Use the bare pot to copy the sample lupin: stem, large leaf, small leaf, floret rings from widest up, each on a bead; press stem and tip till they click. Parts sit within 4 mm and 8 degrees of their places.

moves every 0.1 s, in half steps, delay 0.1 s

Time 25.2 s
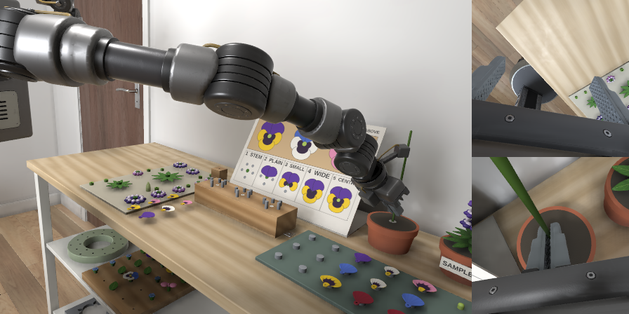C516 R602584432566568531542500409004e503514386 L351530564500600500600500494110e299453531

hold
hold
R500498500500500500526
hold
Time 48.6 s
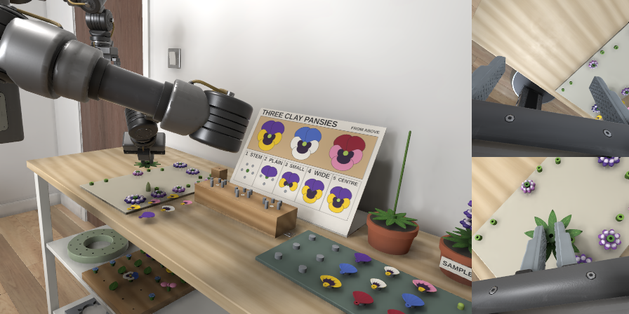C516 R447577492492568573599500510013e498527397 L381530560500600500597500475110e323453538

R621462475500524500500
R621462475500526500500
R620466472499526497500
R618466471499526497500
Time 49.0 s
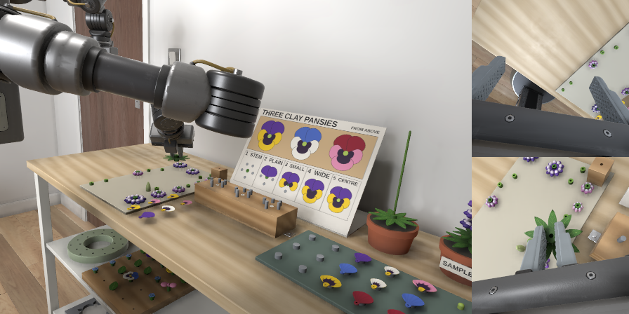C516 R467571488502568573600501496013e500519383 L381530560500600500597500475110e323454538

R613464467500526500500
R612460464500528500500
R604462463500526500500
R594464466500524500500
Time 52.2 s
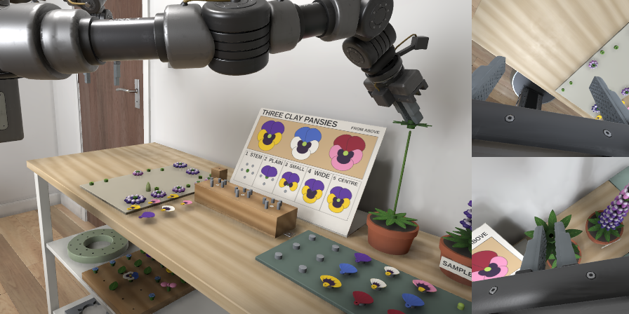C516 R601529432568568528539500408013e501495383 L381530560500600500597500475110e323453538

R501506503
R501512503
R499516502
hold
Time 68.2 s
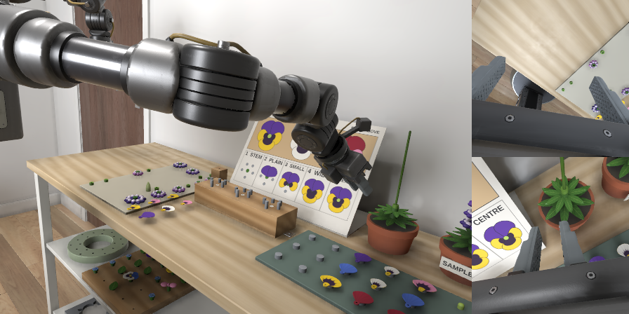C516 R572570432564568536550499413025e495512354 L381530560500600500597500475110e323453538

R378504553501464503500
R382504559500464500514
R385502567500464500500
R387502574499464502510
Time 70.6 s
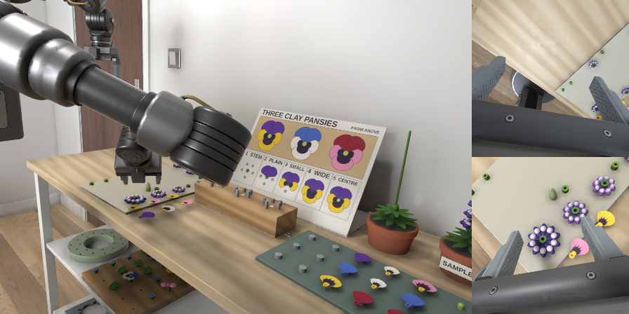C516 R436592471487568572598499518076e493541374 L381530560500600500597500475110e323453538

R485530511
R496514505
hold
hold
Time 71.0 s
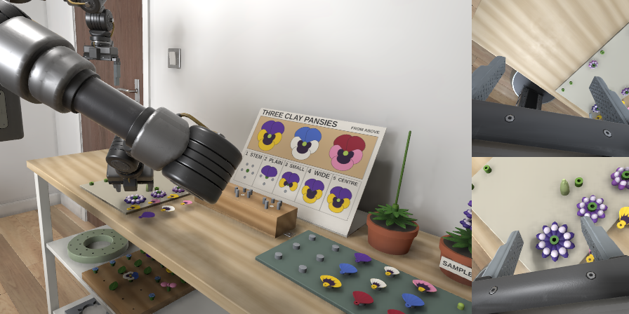C516 R435595472487568572598500518076e491545375 L381530560500600500597500475110e323453538

hold
R500510500
R502522501
R500530500
R502528501
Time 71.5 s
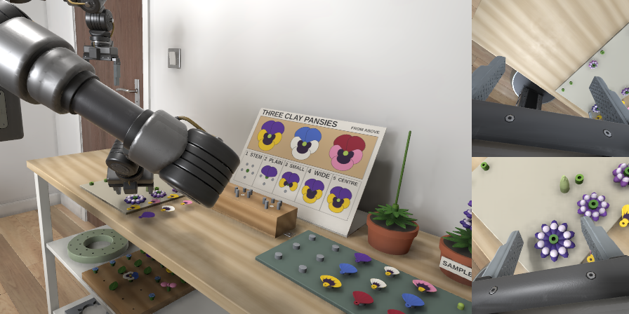C516 R435599473487568572598500518076e489547374 L381530560500600500597500475110e323453538

R501520498
R500512500
R498506499
R500502500
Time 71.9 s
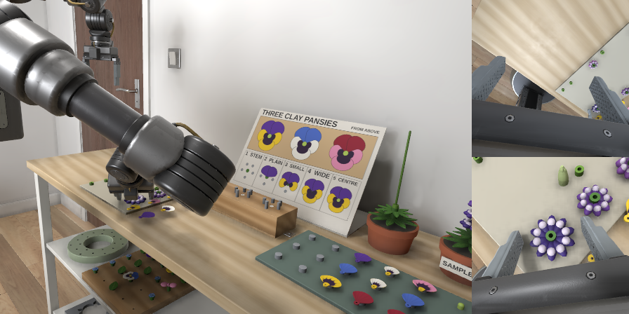C516 R435601473487568572598500518076e488549373 L381530560500600500597500475110e323453538

hold
R500500500500498500477
hold
hold
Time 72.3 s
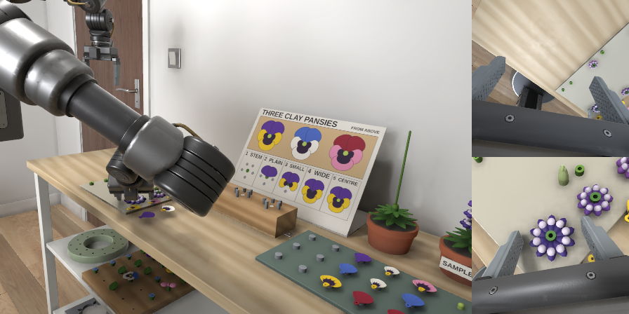C516 R435601473486568572598500519076e488549373 L381530560500600500597500475110e323453538

hold
hold
hold
hold
hold
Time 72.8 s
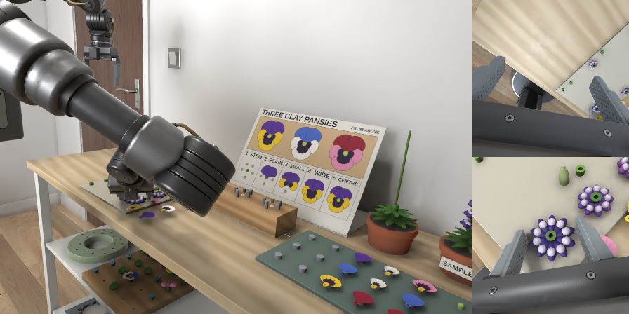C516 R435601473486568572598500519060e488549373 L381530560500600500597500475110e323453538

R500496500
R503476499
R512456498500502500500
R537440500
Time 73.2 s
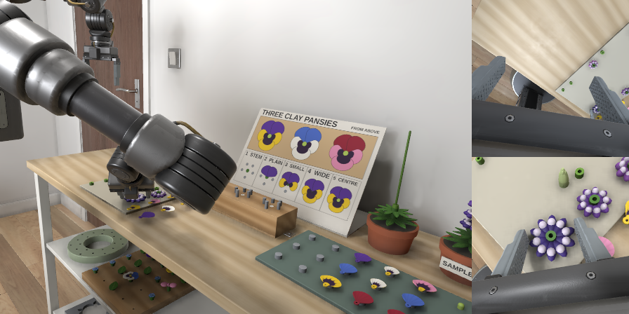C516 R436596472487568572598500518060e490546374 L381530560500600500597500475110e323453538

R566438504500504500500
R596440503500512500500
R614446502500520500500
R623454501500526500500
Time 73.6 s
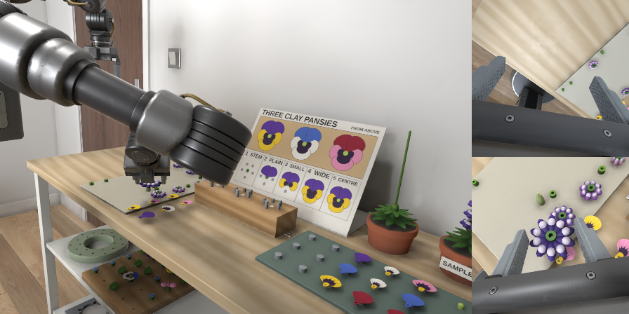C516 R452586473492568573599500512060e495533370 L381530560500600500597500475110e323453538

R626460500500526500500
R627464501500526500500
R629464502500528500500
R628464499500528500500
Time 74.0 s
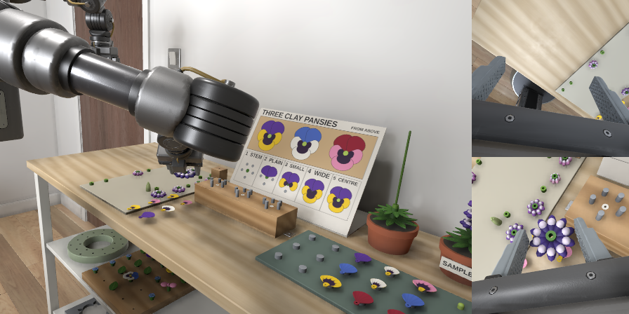C516 R479578473506568573600500492060e496523364 L381530560500600500597500475110e323453538

R630462495500530500500e503462482
R626462488500528500500e501466483
R627460481501530498500e500466485
R624456478501530498500
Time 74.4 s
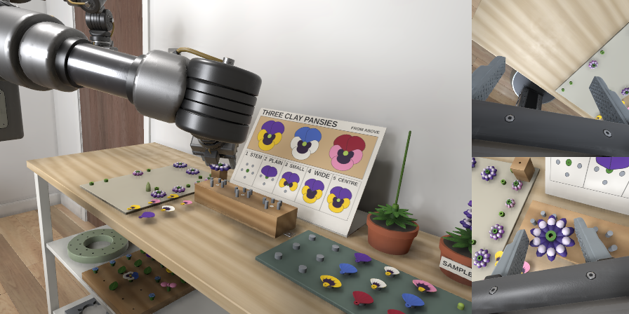C516 R504570471520568570596500473060e496517360 L381530560500600500597500475110e323453538

R620450476501532498500
R614446470500532500500
R612442464498532499500
R606434458498532499500
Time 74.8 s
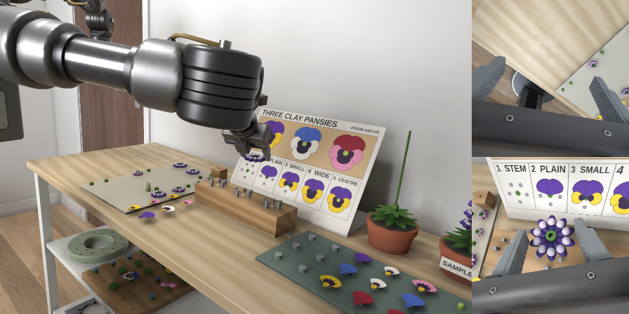C516 R526560465534568565589500453060e496512358 L381530560500600500597500475110e323453538

R602428454500532500500
R602426452500532500500
R602426452500534500500
R604434454498534499500
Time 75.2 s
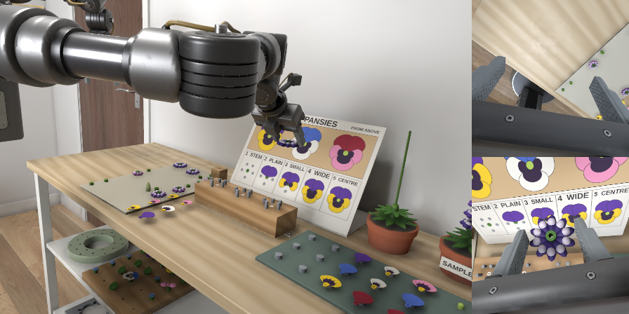C516 R546546455547568556576501435060e497508358 L381530560500600500597500475110e323453538

R605440455498534499500
R607446456499534497500
R611448453501536498500
R613452452501536498500
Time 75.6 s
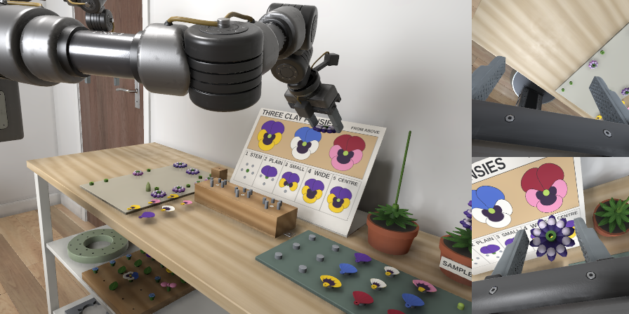C516 R564537447557568546562501422060e498506363 L381530560500600500597500475110e323453538

R615452453498536499500
R616458455498536499500
R616462455499534497500
R610476455499522497500
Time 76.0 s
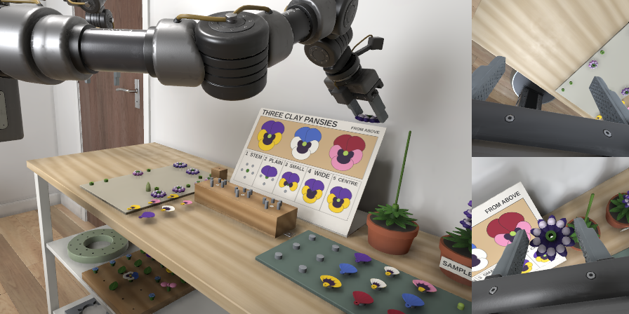C516 R589528437566568530541501409060e501501375 L381530560500600500597500475110e323453538

R596492458
R568514468499504497500
R538528481
R516524494
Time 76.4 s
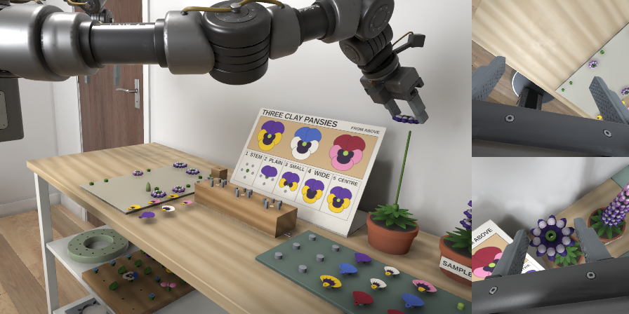C516 R600530432567568528538501408060e502498383 L381530560500600500597500475110e323453538

hold
R500500500
hold
hold
R501502503
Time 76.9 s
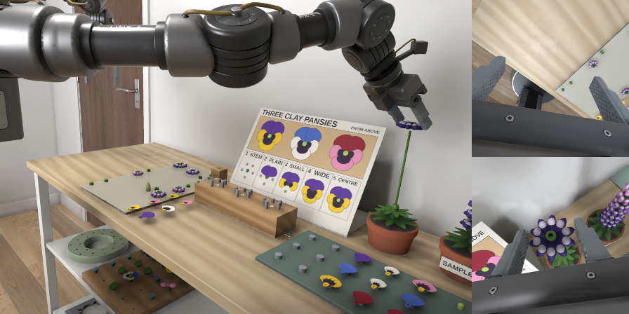C516 R601531432568568528538500408060e502499383 L381530560500600500597500475110e323453538

R503506503
R501512503
R500516500
hold
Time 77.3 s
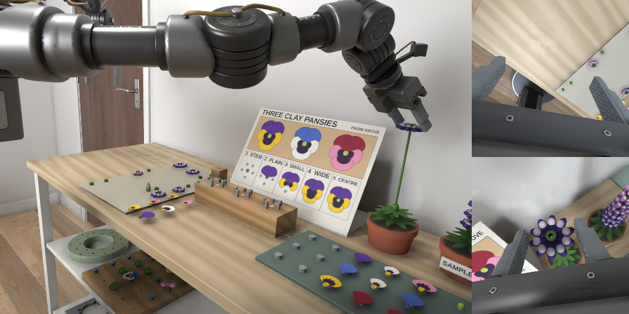C516 R601533432568568528538500408060e502500383 L381530560500600500597500475110e323453538

hold
hold
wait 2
R500528500
R500560500
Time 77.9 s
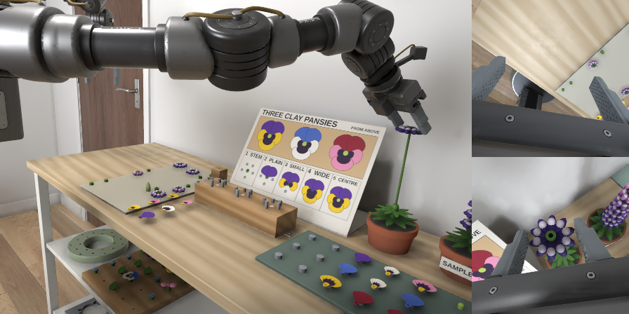C516 R601537432568568528538500408060e502501383 L381530560500600500597500475110e323453538

R502594501
R504608502
R501618503
R499618502
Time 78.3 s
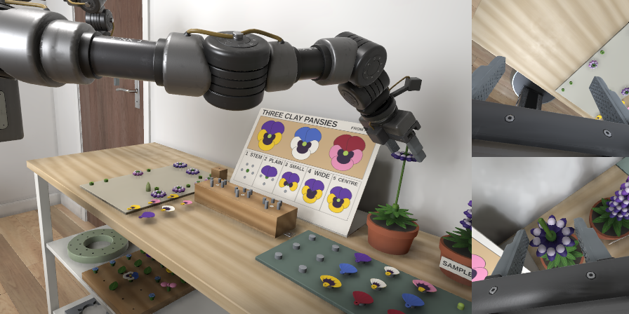C516 R602555432568568528538500408060e501511381 L381530560500600500597500475110e323453538

R499608502
R499594502
R499568502
R497546501500500500514
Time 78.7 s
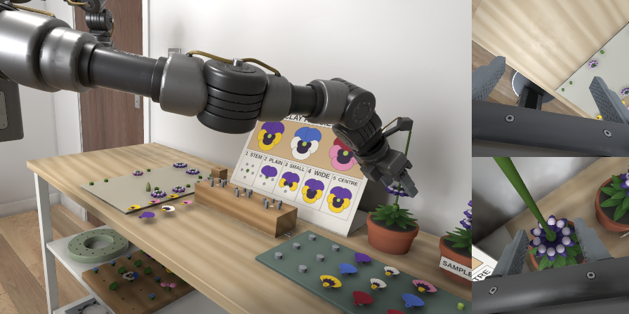C516 R602573432568568528538500408060e500519383 L381530560500600500597500475110e323453538

R497522501
R500508500
hold
hold
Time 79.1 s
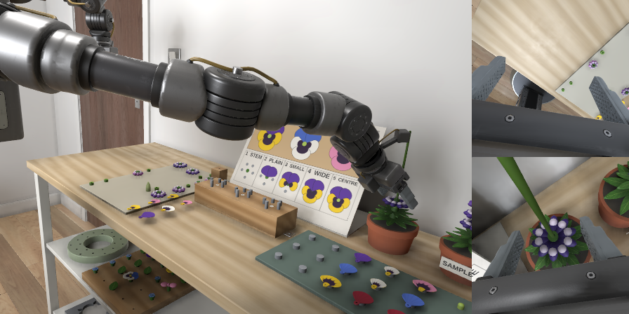C516 R602576432568568528538500408074e500521383 L381530560500600500597500475110e323453538

hold
R480488492
R458478482
R428464476
R407462483500498500500
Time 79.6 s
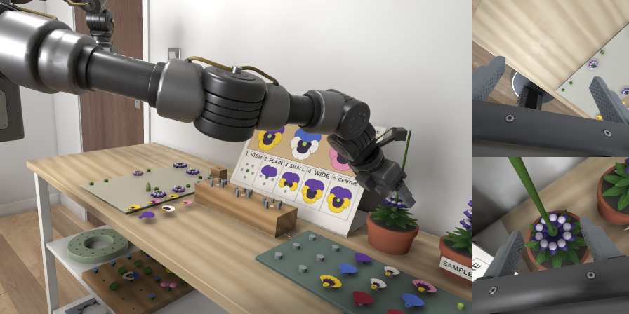C516 R595573430568568528538500408074e499519371 L381530560500600500597500475110e323453538

R390468504500492500500
R383484525499484502503
R380496548499478502500
R385504558501476503487e493480471
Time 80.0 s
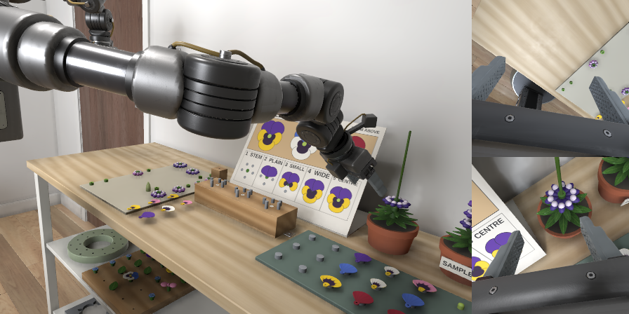C516 R573568433566568533546499411077e496515356 L381530560500600500597500475110e323453538

R388510566502474501500e495490485
R389512569502474501479
R390514571499474502500
R391514574499476502487
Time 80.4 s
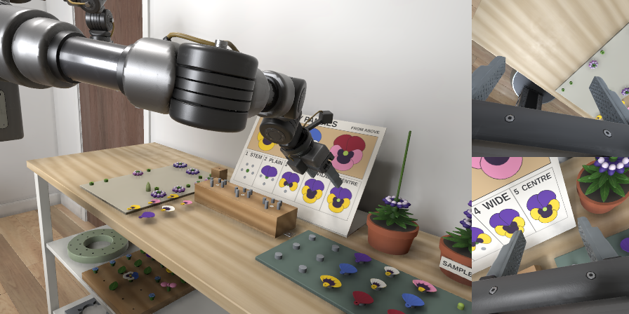C516 R552571446559568544559500420056e495514355 L381530560500600500597500475110e323453538

R395512575500476500500
R397510576500476500492
R397510576500474500500
R398508574499474502491
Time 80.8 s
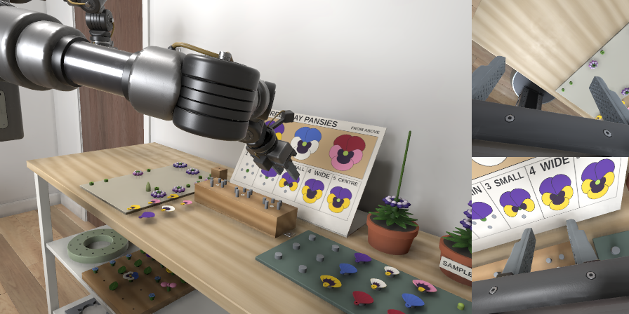C516 R535573459553568551570500429041e496518361 L381530560500600500597500475110e323453538

R398508574500474500500
R396508578500476500495
R396508578500476500500
R396508578499476502500e508524570
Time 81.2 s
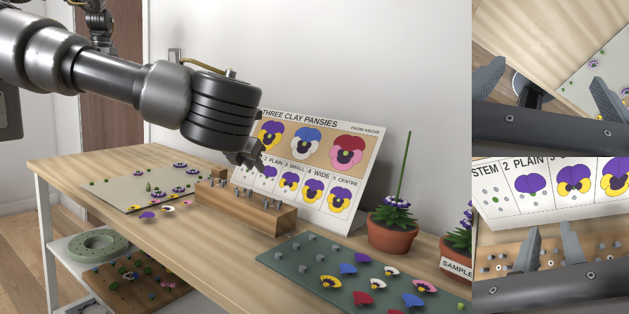C516 R512574475542568560582499443027e498525371 L381530560500600500597500475110e323453538

R399510575499476502500
R399510575500476500500
R398512572500474500500
R396512572502474501500
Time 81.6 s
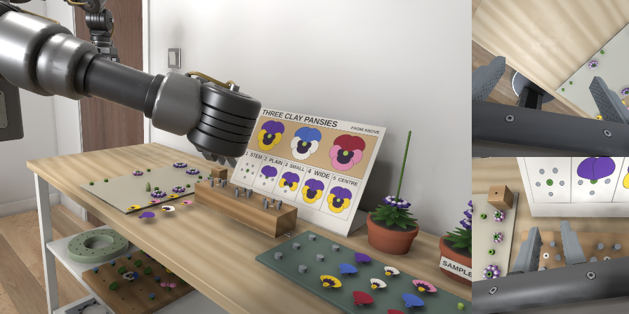C516 R493576489532568566590500457027e498530386 L381530560500600500597500475110e323453538

R395516571500476500500
R394516573500476500500
R398516574500476500500
R398516572500476500500
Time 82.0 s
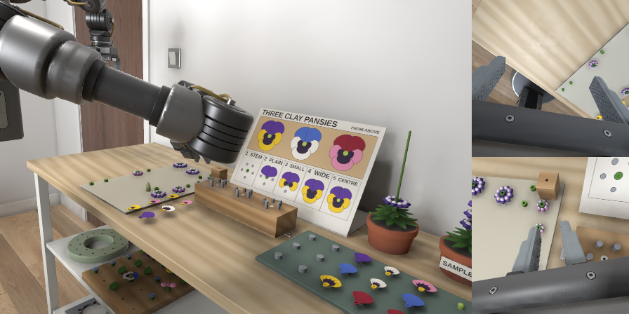C516 R475579502522568570595500470027e494536402 L381530560500600500597500475110e323453538

R398516574500476500500
R397514576500476500500
R399518577502476501500
R399520575502476501500
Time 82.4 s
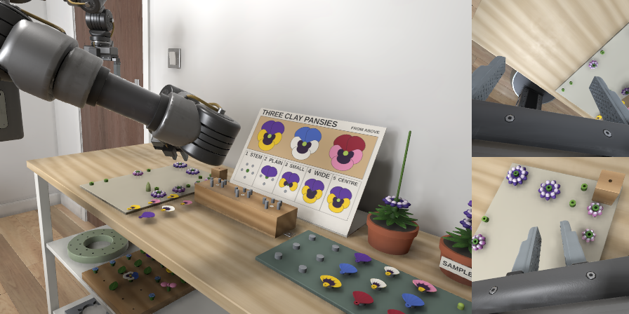C516 R453583518509568573599500488027e487542418 L381530560500600500597500475110e323453538

R404526575500478500500e455520577
R407526578500480500500
R413530579500486500500
R422534572
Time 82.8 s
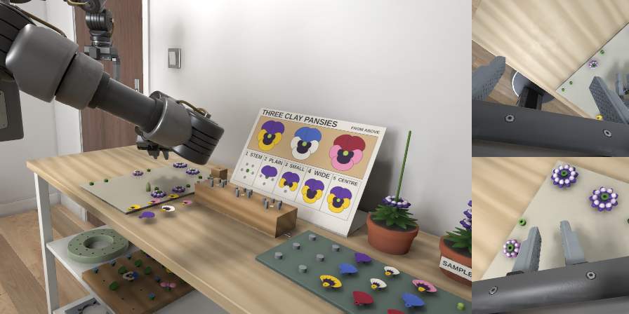C516 R435588533500568573600500501027e478546433 L381530560500600500597500475110e323453538

R446538558
R468538541
R490526520
hold
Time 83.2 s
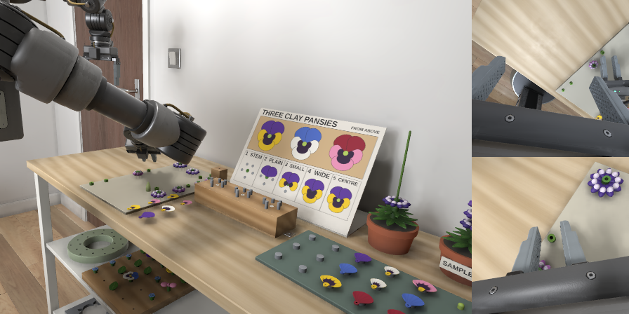C516 R427595542499568573600500502027e470550441 L381530560500600500597500475110e323453538

hold
R500500500
hold
R497506501
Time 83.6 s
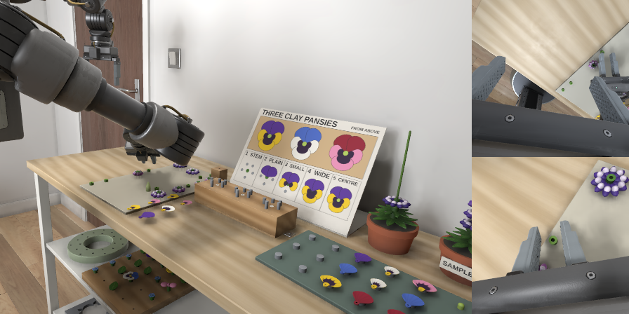C516 R428595542499568573600500501027e470550440 L381530560500600500597500475110e323453538

R498518499
R496528498
R498530499
R497524501
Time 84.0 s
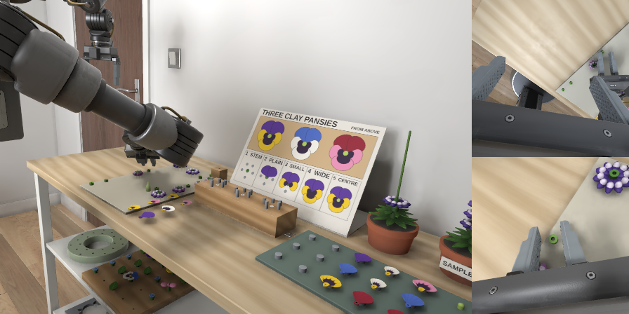C516 R427599542499568573600500501027e469552440 L381530560500600500597500475110e323453538

R499518502
R497510501
hold
hold
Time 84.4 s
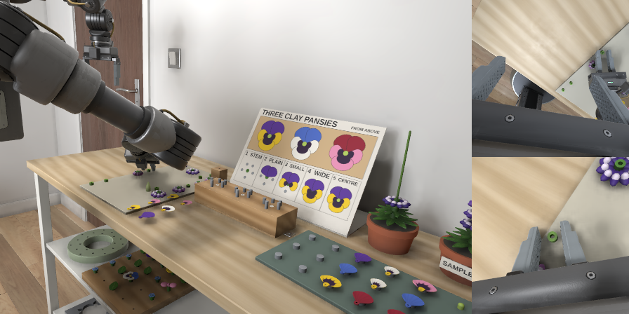C516 R427602542499568573600500501027e468553440 L381530560500600500597500475110e323453538

R501500498500500500481
hold
hold
hold
hold
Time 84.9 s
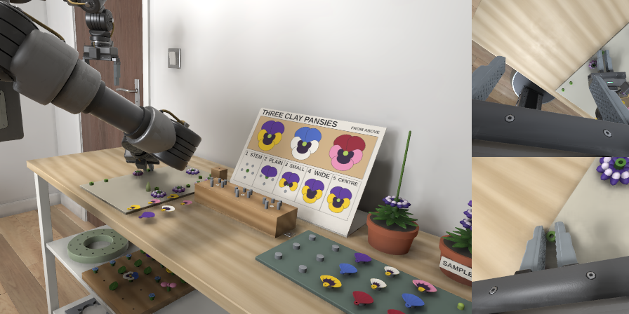C516 R427602542499568573600500501011e468553439 L381530560500600500597500475110e323453538

hold
R500496500
R502478501
R507456499
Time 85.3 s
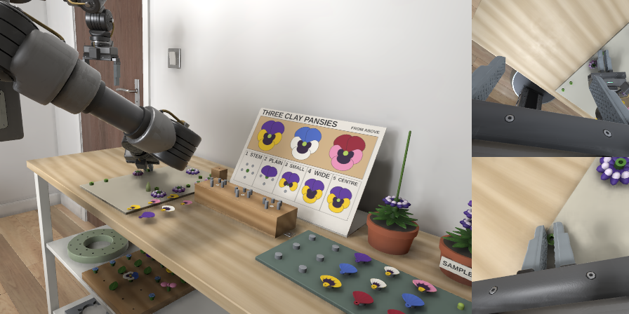C516 R427602542499568573600500501011e468552440 L381530560500600500597500475110e323453538

R528438484
R555434467500502500500
R581436451500508500500
R593444443499516502500
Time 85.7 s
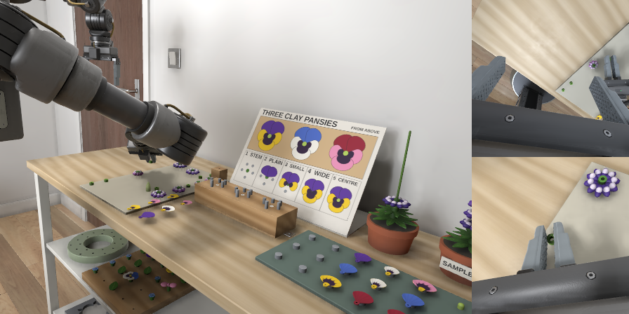C516 R436589537500568573600500500011e476546435 L381530560500600500597500475110e323453538

R600452438499520502500
R603456435498522499500
R606458434498522499500
R608458434500522500500
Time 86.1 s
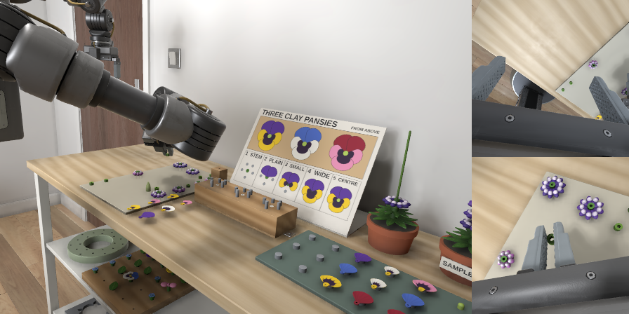C516 R452581526509568573599500488011e486540424 L381530560500600500597500475110e323453538

R607462436500522500500
R607464436500522500500
R605464435498522499500
R604464433498522499500
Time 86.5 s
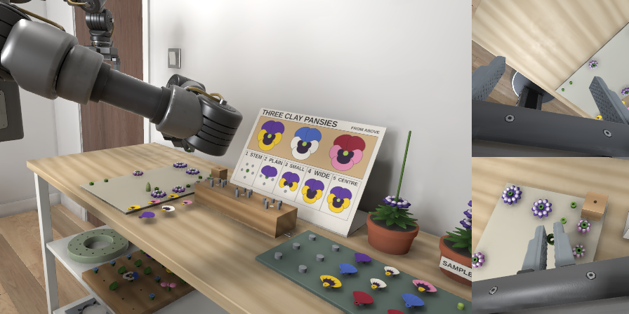C516 R475573513520568570596500472011e494533410 L381530560500600500597500475110e323453538

R606462432500524500500
R605462431500524500500
R603462435500522500500
R602462438500522500500
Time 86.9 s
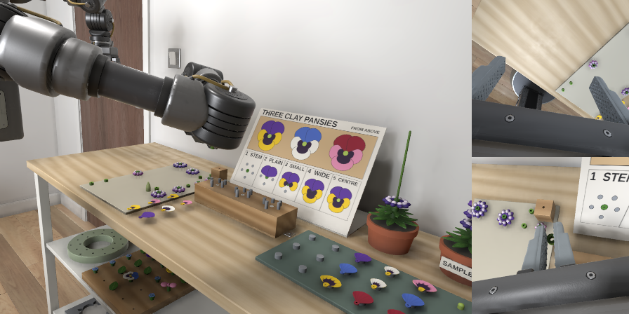C516 R493566501530568567591500459011e498526397 L381530560500600500597500475110e323453538

R599462439500522500500
R594462440498522499500
R597462439498522499500
R600460438500522500500
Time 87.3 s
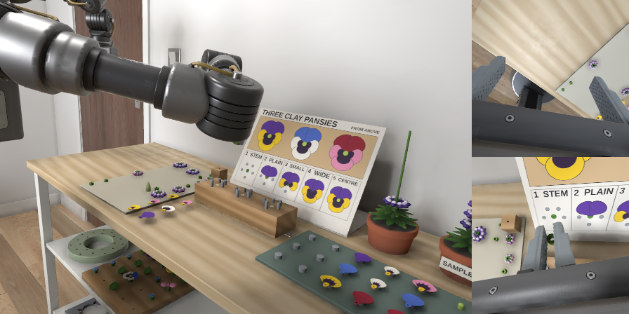C516 R512559489539568562585500447011e500520386 L381530560500600500597500475110e323453538

R605458435501524498500
R605458435500524500500
R603458435500524500500
R603456435500524500500
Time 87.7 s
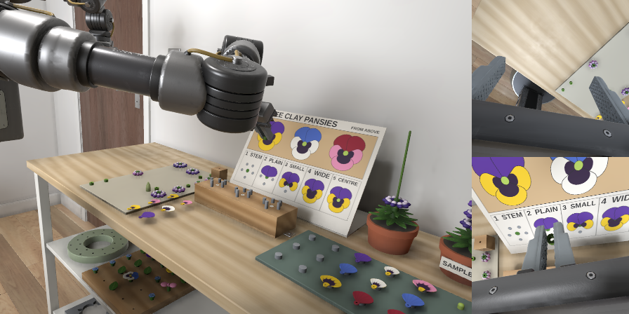C516 R532551477548568555575500434011e500515378 L381530560500600500597500475110e323453538

R600458436499522497500
R602454436501524498500
R600456438500524500500
R597458439500524500500
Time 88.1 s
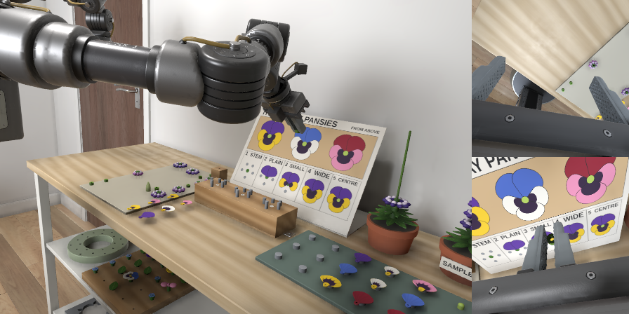C516 R551543465556568548565500424011e500510374 L381530560500600500597500475110e323453538

R596460436498524499500
R599460435499524497500
R601460434501526498500
R603464435501526498500
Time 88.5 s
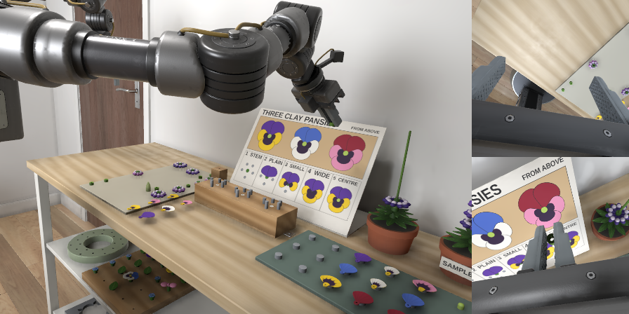C516 R573534451563568537550500414011e501506375 L381530560500600500597500475110e323453538

R603466435500522500500
R600472436498518499500
R595480438499512497500
R587492443499506497500
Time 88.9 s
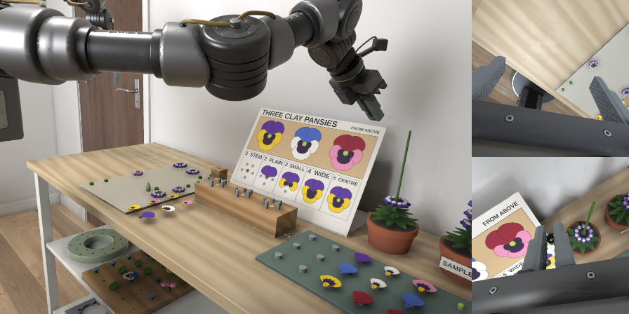C516 R592529438567569529539500408011e501501380 L381530560500600500597500475110e323453538

R565508458
R542520476
R518520492
hold
